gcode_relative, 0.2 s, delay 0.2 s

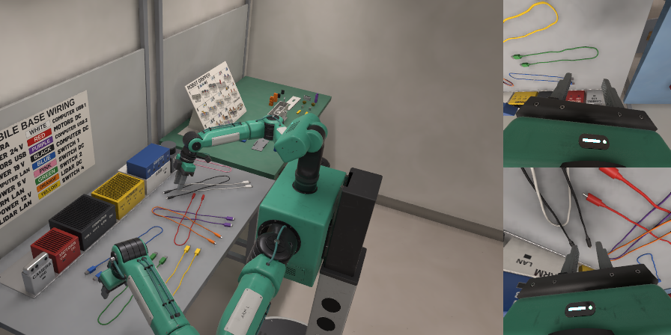R 639 -227 67, 19 23 -95, -77 64 0, 34. L 458 449 175, 38 -14 -91, 34 94 0, 60. Base. Camera -152 1166 1178, 27 -80 -53, -92 -37 9

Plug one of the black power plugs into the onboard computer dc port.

T1 G91 G1 X0.3 Y0.7 Z-0.6
T2 G91 G1 X-0.4 Y-0.1 Z0.2
